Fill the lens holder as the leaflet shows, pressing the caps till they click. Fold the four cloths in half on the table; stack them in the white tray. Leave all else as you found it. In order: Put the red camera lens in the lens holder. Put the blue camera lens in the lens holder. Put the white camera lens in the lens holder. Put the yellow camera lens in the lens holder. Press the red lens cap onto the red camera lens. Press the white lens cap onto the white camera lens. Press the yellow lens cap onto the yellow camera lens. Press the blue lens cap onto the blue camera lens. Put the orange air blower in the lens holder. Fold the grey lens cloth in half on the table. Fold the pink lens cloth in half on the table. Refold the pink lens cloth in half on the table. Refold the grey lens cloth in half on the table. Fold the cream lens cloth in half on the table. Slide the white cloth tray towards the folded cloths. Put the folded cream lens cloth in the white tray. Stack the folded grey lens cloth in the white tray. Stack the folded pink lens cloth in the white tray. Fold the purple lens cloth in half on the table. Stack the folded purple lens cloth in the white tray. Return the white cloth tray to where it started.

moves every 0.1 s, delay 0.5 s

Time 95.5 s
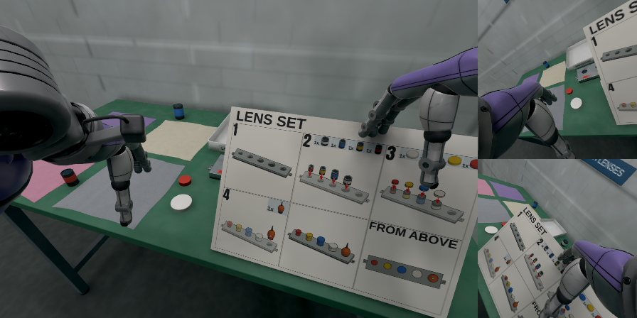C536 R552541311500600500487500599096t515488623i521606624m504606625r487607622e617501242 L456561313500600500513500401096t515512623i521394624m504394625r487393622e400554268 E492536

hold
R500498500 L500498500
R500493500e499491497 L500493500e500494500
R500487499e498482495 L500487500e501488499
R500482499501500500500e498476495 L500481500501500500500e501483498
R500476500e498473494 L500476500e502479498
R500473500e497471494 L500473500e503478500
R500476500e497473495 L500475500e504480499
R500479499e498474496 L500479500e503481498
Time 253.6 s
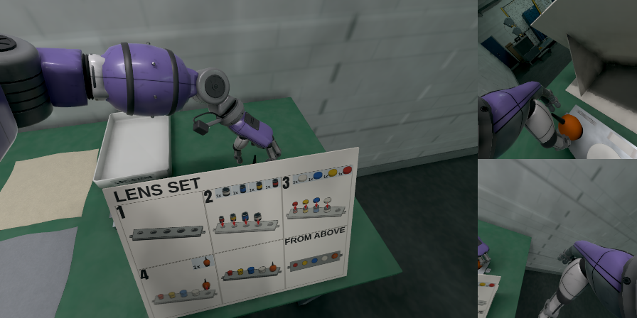C550 R579510301500600500521500598096t515488623i521606624m504606625r487607622e603477209 L508603337500600500401500516063t515492624i524414625m506415625r490459560e424531310 E512550

L499492507
hold
hold
hold
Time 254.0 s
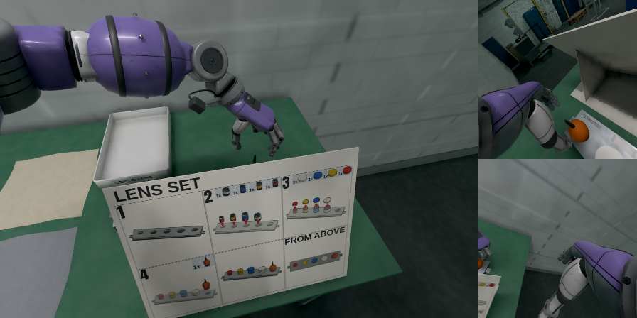C550 R579510301500600500521500598096t515488623i521606624m504606625r487607622e603477209 L508593340500600500401500516065t515494624i524413625m506413625r490459566e423528310 E512550

B500501500
B499504502
B497508504
B495513506
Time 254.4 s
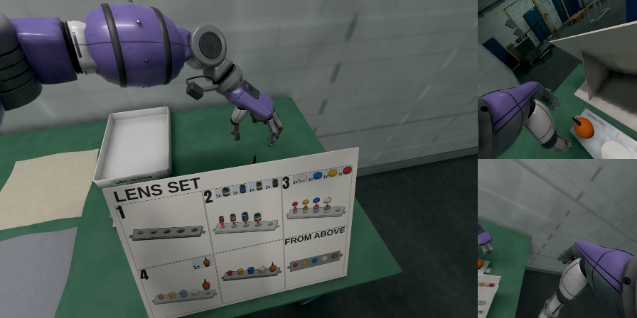C550 R579510301500600500521500598096t515488623i521606624m504606625r487607622e603477209 L507591343500600500401500516065t515494624i524413625m506413625r490459566e424528310 E512550

B494517508
B493521510
B492525511
B490528512
B489531514
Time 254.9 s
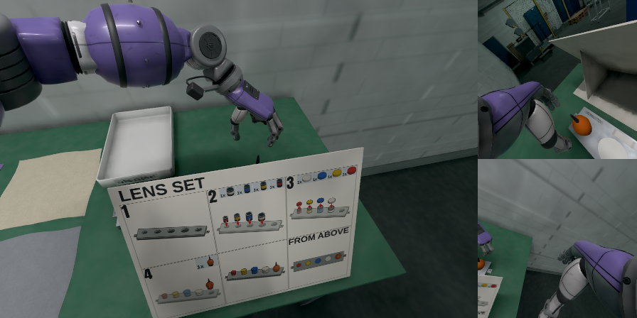C550 R579511301500600500521500598096t515488623i521606624m504606625r487607622e603477209 L507591342500600500401500516065t515494624i524413625m506413625r490459566e423528310 E512550

B488533516
B488534516
B488536517
B487537517
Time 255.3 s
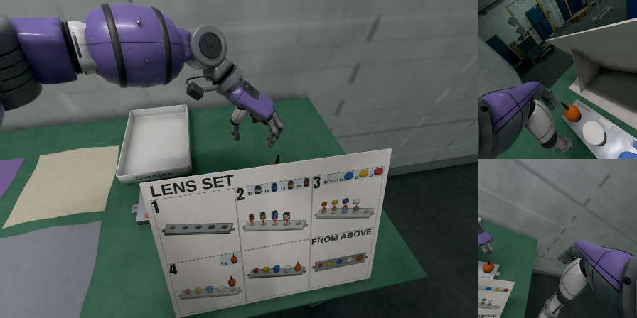C550 R579511301500600500521500598096t515488623i521606624m504606625r487607622e603477209 L507591342500600500401500516065t515494624i524413625m506413625r490459566e423528310 E512550

B486539518
B487538517
B487537517
B487536517
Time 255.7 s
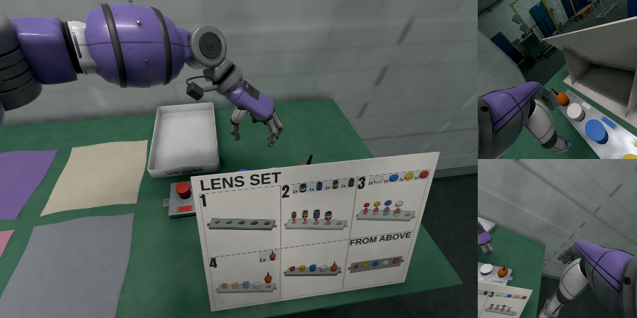C550 R579510301500600500521500598096t515488623i521606624m504606625r487607622e603477209 L507591342500600500401500516065t515494624i524413625m506413625r490459566e424528310 E512550

B488535516
B489533515
B489531514
B490528513
